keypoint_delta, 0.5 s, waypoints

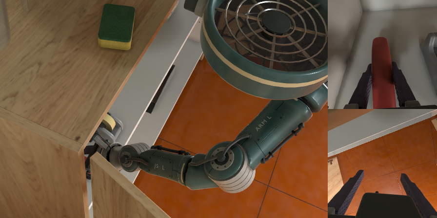R 233 806 841, -1 100 -8, 76 5 65, 80. L -133 1030 522, -73 63 26, 34 0 94, 35. Camera 1056, 9 83 55, 99 -11 0

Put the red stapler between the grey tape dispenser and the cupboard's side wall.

R500500500 L500500500510500528490500471
